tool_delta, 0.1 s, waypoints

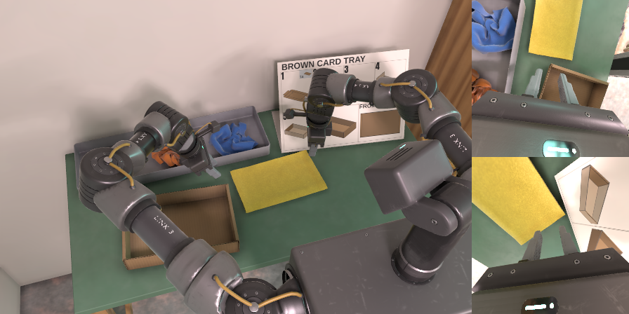R 216 1123 899, -1 100 3, 7 -3 100, 34. L -84 1053 770, 43 90 11, 27 -1 -96, 33. Base. Camera 1203, -2 79 61, 100 2 0

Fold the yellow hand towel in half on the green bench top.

R500496500500500520503 L481509485500511501503 B500500500
